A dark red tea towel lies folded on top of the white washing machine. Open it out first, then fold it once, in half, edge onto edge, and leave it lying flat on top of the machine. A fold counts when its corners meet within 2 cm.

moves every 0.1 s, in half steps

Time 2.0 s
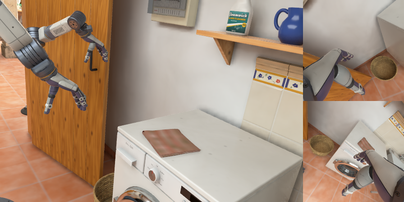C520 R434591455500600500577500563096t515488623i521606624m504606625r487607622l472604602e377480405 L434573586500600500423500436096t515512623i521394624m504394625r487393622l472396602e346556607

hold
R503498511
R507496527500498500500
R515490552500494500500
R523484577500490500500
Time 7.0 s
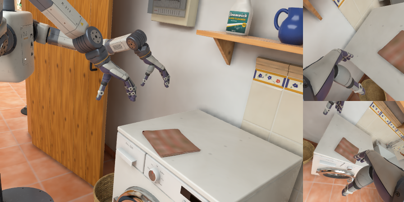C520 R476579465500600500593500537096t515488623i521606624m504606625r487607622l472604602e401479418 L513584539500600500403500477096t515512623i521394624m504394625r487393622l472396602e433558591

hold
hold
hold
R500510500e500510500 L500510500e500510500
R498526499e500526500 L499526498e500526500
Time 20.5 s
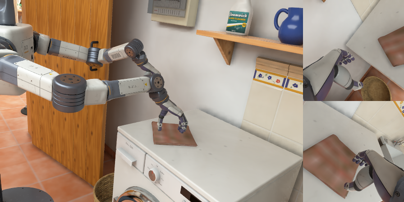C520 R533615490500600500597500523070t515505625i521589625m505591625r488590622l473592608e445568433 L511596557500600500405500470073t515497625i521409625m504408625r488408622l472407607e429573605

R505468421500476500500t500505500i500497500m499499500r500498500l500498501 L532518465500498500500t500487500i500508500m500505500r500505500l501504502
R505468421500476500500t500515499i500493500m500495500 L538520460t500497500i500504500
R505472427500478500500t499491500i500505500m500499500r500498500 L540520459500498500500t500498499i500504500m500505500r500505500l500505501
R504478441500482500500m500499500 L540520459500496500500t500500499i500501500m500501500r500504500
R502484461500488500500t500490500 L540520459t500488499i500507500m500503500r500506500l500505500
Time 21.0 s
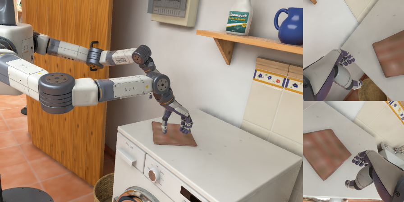C520 R534608472500600500591500541063t515509625i521586626m504587625r488588622l473590609e440565422 L521601546499600500405499468063t515492624i521414625m504413625r488414622l472413609e433572591

R501492482 L538520460501498498500t500496500i500504500m500505500l500503500e512482439
R502498494 L535518464501498498500t500497500i500504500r500504500l500503500e509476444
L528512472m500505500l500502500e506476454
L519508482500498500500t500493500i500504500m500500499e501482467
R499500502 L508504492t500500501i500501500m500501500e500490484
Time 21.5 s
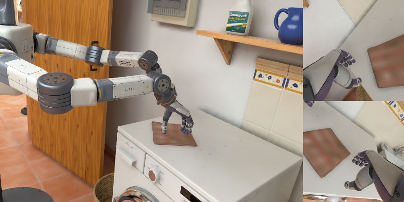C520 R534608470500600500591500542065t515507625i521587625m504587625r488588622l473590609e440565421 L528605539499600500406500467049t515484624i521420626m504418625r488419622l473417609e435566577

Lt500501500m500501500
hold
hold
B499500499
B499500490
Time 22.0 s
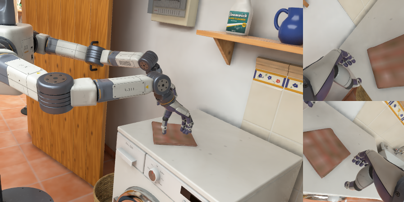C520 R534608470500600500591500542065t515507625i521587625m504587625r488588622l473590609e440565421 L528605539500600500406500467051t515486624i521420625m504420625r488419622l473417609e435566577

B500500474
B500500456
B500500442
B500500436
B500500437
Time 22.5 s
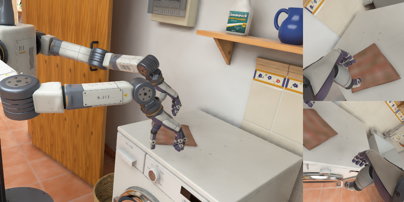C520 R521608435500600500597500524065t515507625i521587625m504587625r488588622l473590609e423565406 L528605503499600501401500485051t515486624i521420625m504420625r488419622l473417609e444566561

B500500445
B500500459
B500500476
L501500502498500499500
hold
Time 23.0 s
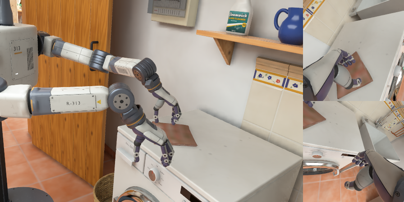C520 R512608417500600501599500514065t515507625i521587625m504587625r488588622l473590609e407565397 L526605484500600500400500495051t515486624i521420625m504420625r488419622l473417609e448566547

hold
hold
hold
L502510501
L503524505e501506504
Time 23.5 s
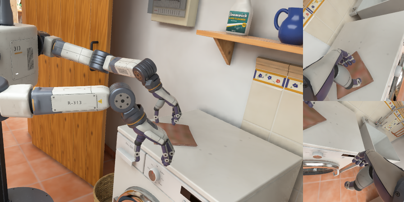C520 R512608417500600500599500514065t515507625i521587625m504587625r488588622l473590609e408565397 L526606485500600500400500495051t515486624i521420625m504420625r488419622l473417609e448566548

L506544508500498500500e500506506
L510558511e503502505
L510562511500498500500e501504502
R500500500 L508558508500498500500e498508499
L505550505
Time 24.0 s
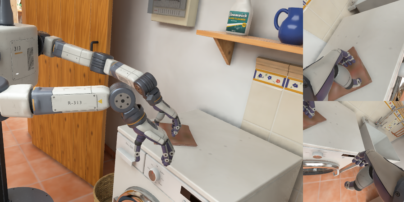C520 R512608417500600500599500514065t515507625i521587625m504587625r488588622l473590609e408565397 L528621487500600500400500493051t515486624i521420625m504420625r488419622l473417609e448568548

L501538502
L501528502
L500520500
L500512500
L500508500
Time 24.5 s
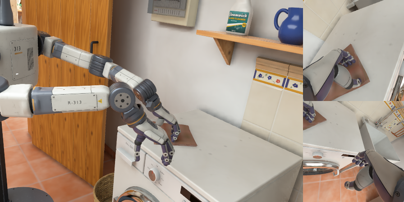C520 R512608417500600500599500514065t515507625i521587625m504587625r488588622l473590609e408565397 L528626487500600500400500493051t515486624i521420625m504420625r488419622l473417609e447571548

hold
hold
Lt500495500i500505500m500505500r500505500l500505500
hold
Lr500505500l500505500
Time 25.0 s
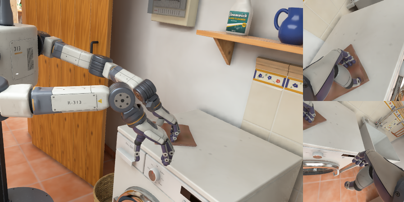C520 R512608417500600500599500514065t515507625i521587625m504587625r488588622l473590609e408565397 L529626487501600500400501493045t515484624i521422625m504424625r488423622l472422609e447571547

Lt500496500i500505500m500505500r500505500l500505500
Lt500496500i500505500r500505500l500505500
Lt500496500i500505500m500504500r500505500l500505500
Lt500496500i500505500m500504500r500505500l500505500
Lt500496500i500506500m500504500r500505500l500505500
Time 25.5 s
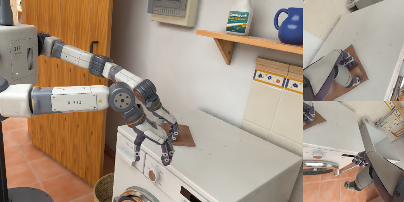C520 R512608417500600500599500514065t515507625i521587625m504587625r488588622l473590609e408565397 L529626487501600500400501493038t515481624i521425626m504429625r488430622l472428609e447571547

Lt500495500m500504500r500505500l500505500
Lt500495500i500506500m500504500r500505500l500505500
Lt500495500i500507500m500504501r500505500l500505500
Lt500494499i500507499m500504500r500505500l500505500
Lt500494500m500505500r500505500l500505500
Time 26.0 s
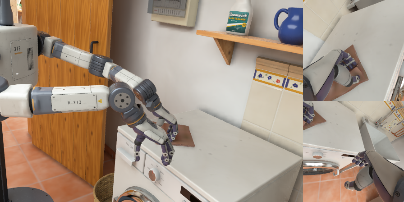C520 R512608417500600500599500514065t515507625i521587625m504587625r488588622l473590609e408565397 L529626487501600500400501493027t514476624i521431626m504436625r488438622l472437609e447571547

L498508499t501494500i500502499m500506500r500505500l500505500
Lt501495500r500505500l500505500
Lt501493500m500505500r500505500l500505500
Lt501492499m500506499r500505500l500506500
Lt501492499m500506499r500505500l501506500
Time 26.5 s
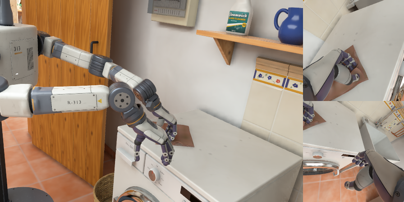C520 R512608417500600500599500514065t515507625i521587625m504587625r488588622l473590609e408565397 L528626487500600500400500493019t515471625i521432625m504442626r488446622l472445609e447571547

Lt500498499m500506499r500505500l501506500
Lm500506499r500505500l501505500
Lt501493499i500501500m500502499r500495500l500497500
Lt502481494i500507498m500504497l500492500
Lt503471489i500512497m501507496
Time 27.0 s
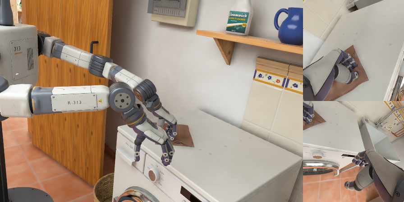C520 R512608417500600500599500514065t515507625i521587625m504587625r488588622l473590609e408565397 L528626487500600500400500493003t516459622i520437624m504446624r488444622l473444609e447571547

Lt503472487i500513496m501508496r500499500l500496500
Lt502480490
L500500500i500510497
L500496500t502480491m500508497r500501500l500501500
L500490500m500509497
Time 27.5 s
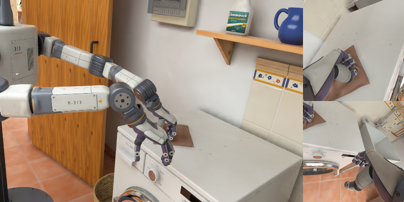C520 R512608417500600500599500514065t515507625i521587625m504587625r488588622l473590609e408565397 L528626487500600500400500493000t517456621i521440623m504445625r488445622l472443609e447571547

L500482500t502480490r500501500l500502500
L498474506t502480490i499511497m500511496r500502500
L499466512t501480490l500502500
L498458522t501480490i499512496r500502500
L497452526t501480490i499513495m502508496r500502500l500502500
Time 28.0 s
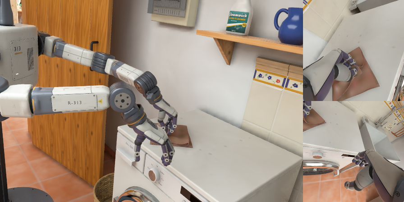C520 R512608417500600500599500514065t515507625i521587625m504587625r488588622l473590609e408565397 L528617490500600500400500493000t518453621i521439624m503449625r488447622l472445609e449568552

L498460524m502508496
L499472518
L500486508
Lm500509495
hold
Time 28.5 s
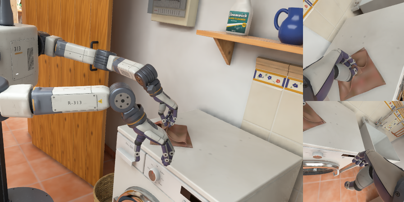C520 R512608417500600500599500514065t515507625i521587625m504587625r488588622l473590609e408565397 L528612494500600500400500493000t518453621i521439624m504449625r488448622l472446609e450566557

L500500500
Li500514495
Lt501480490
hold
hold
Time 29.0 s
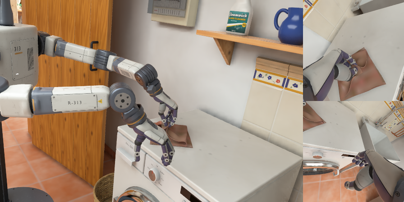C520 R512608417500600500599500514065t515507625i521587625m504587625r488588622l473590609e408565397 L528612494500600500400500493000t519452621i522439625m503450625r488448622l472446609e450566557

Lr500501500l500501500
Lm501508496
hold
R498500499500498500500t500501500l500499500 L499500502t500480489i499515495
R489500501500494500500i500499500m500499500 L499496510
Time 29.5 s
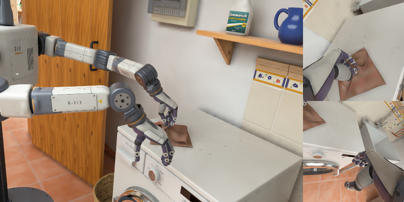C520 R512608417500600500599500515065t515507625i521587625m504587625r488588622l473589609e408565397 L528612494500600500400500493000t519452621i522438625m503452624r488449622l472447609e450566557

R476500504500488500500i501500500m500499500r500498500l500498500 L498490524
R457500505500478500500t500510500i500495500m500497500 L497482543e507488550
R443498505500470500500t500503500i500496500m500496500r500496500l500497500 L497478557
R436498508500468500500t501514499i500492500m500496500 L495476563
R436500508500466500500t500500499i500497500m500496500r500496500l500497500 L495474563
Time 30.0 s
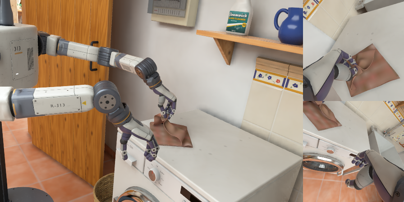C520 R500607419500600500594500534054t515514625i521582625m504583625r488584622l473586609e399567390 L527608505500600500400500493000t519452621i522438625m503452624r488449622l472447609e452564570

R436500506500466500500t500511499i500494500l500498500 L495474565
R441500505500468500500t499496500i500501500m500498500r500498500l500498500 L495474565
R455500505501476502500i500501500 L495476565
R470500504501484502500 L497480565
L497490565e488494559
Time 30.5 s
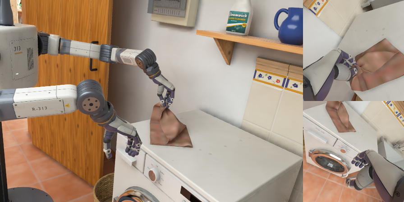C520 R487607420500600500583500556051t515515624i521580626m504581625r488582622l473583609e390568385 L526601522500600500400500493000t519452621i522438625m503452624r488449622l472447609e450563587

R496500499500498500500 L496500567e486494560
R500502500 L496506567
L494510569
L494510567
L496512567
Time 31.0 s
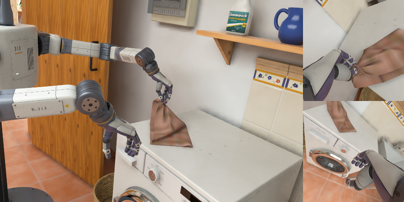C520 R487608420500600500582500557051t515514624i521580626m504581625r488582622l473583609e389568385 L525603542500600500400500493000t519452621i522438625m503452624r488449622l472447609e446563602

L496512567
L495512563
L495508548
L497506532
L498502514
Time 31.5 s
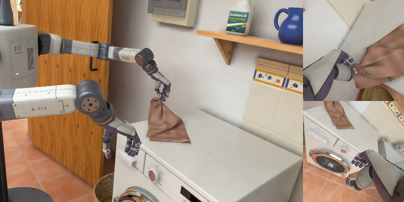C520 R487607420500600500582500557051t515514624i521580626m504581625r488582622l473583609e390568385 L524605554500600500400500493000t519452621i522438625m503452624r488449622l472447609e441565612

hold
hold
hold
hold
L501500498
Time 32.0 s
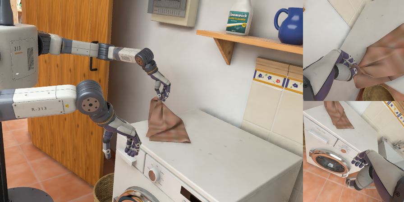C520 R487608420500600500582500557051t515514624i521580626m504581625r488582622l473583609e390568385 L524605554500600500400500493000t519452621i522438625m503452624r488449622l472447609e441565613

L502500494 B500500502
L503500490 B500500504
L504500486500502500500 B500500505
L505500483500504500500e507490489 B500500506
L504500478500504500500e508492488 B500500508
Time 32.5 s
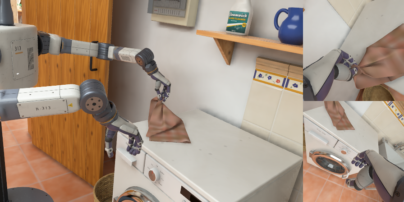C520 R488607423500600500581500558051t515514624i521580626m504581625r488582622l473583609e391568386 L524605554500600500400500494000t519452621i522438625m503452624r488449622l472447609e441564612

L505498474500504500500 B500500510
L506500471500504500500 B500500512
L507500465500506500500 B500500514
L508500463500506500500 B500500515
L507500458500506500500 B500500517
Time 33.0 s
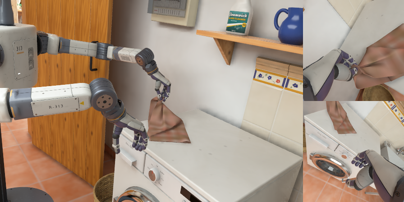C520 R493608430500600500578500562051t515514624i521580626m504581625r488582622l473583609e397568388 L524605554500600500400500493000t519452621i522438625m503452624r488449622l472447609e440564611

L508500455500506500500 B500500518
L509500453500508500500 B500500519
L510498449500508500500 B500500520
L510500447500508500500 B500500521
L511500443501508498500 B500500522
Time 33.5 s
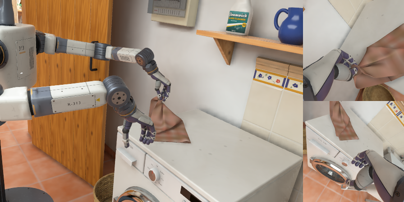C520 R498608440500600500574500567051t515514624i521580626m504581625r488582622l473583609e407568392 L524605554499600500400499493000t519452621i522438625m503452624r488449622l472447609e437565608

L510500441501510498500e517496459 B500500523
L510500439500510500500e515494459 B500500524
L510500439500510500500e519496453 B500500524
R500500500 L510500439500510500500e516494457 B500500524
L511500437500510500500 B500500525
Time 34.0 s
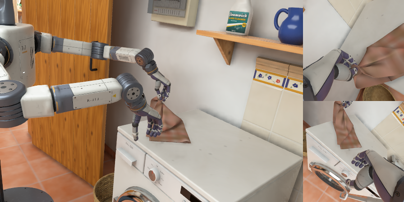C520 R505608455500600500567500574051t515514624i521580626m504581625r488582622l473583609e417567398 L524605554500600500400500493000t519452621i522438625m503452624r488449622l472447609e434564605

L511500435500510500500 B500500525
L511500435498510499500 B500500525
L511500437500510500500 B500500525
L510500439500510500500 B500500525
L511498437500510500500 B500500525
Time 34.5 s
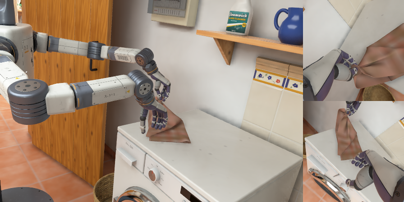C520 R510607471500600500560500580051t515514624i521580626m504581625r488582622l473583609e428568406 L524605555500600500400500493000t519452621i522438625m503452624r488449622l472447609e431563600

L512498441500510500500 B500500524
L512500441501510498500 B500500523
L511500443501508498500 B500500522
L509500442500508500500 B500500522
L510500447500508500500 B500500521
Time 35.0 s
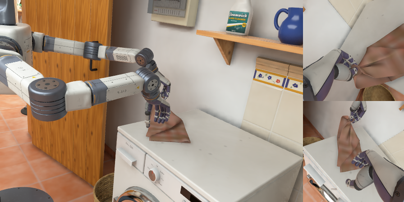C520 R514607485500600500553500585051t515514624i521580626m504581625r488582622l473583609e437568414 L524605554500600500400500493000t519452621i522438625m503452624r488449622l472447609e428563595

L509500451500508500500 B500500520
L508500455500508500500 B500500519
L508500456500506500500e506490462 B500500517
L508500461500506500500 B500500516
L508500463500506500500 B500500514
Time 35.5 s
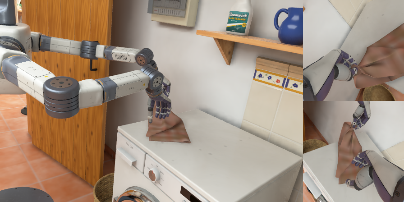C520 R515607496500600500548500588051t515514624i521580626m504581625r488582622l473583609e444568420 L524605555500600500400500493000t519452621i522438625m503452624r488449622l472447609e425561590

L507500467 B500500513
L505500472501504498500 B500500511
L504498476501504498500 B500500510
L503500480500504500500 B500500508
L502500484 B500500506
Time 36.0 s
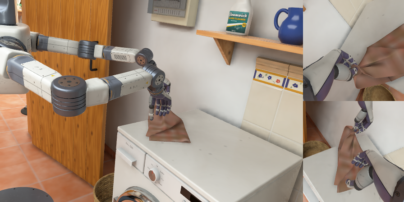C520 R516607503500600500544500590051t515514624i521580626m504581625r488582622l473583609e448568425 L524605555500600500400500493000t519452621i522438625m503452624r488449622l472447609e423561586

L503500490500502500500 B500500504
L502500494 B500500503
hold
hold
hold
